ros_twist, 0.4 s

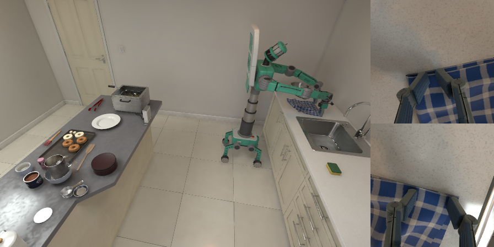R 690 -183 14, 9 0 -100, -6 -100 -1, 51. L 709 55 25, 21 0 -98, 1 -100 0, 13. Base. Camera -424 -2171 1107, -15 80 -58, 98 19 1

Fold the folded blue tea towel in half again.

right_twist: {linear: {x: 0.000, y: 0.000, z: 0.000}, angular: {x: 0.00, y: 0.00, z: 0.00}}
right_gripper: {position: 0.051}
left_twist: {linear: {x: -0.024, y: 0.065, z: 0.037}, angular: {x: 0.01, y: -0.01, z: 0.00}}
left_gripper: {position: 0.039}
cmd_vel: {linear: {x: 0.000, y: 0.000}, angular: {z: 0.000}}
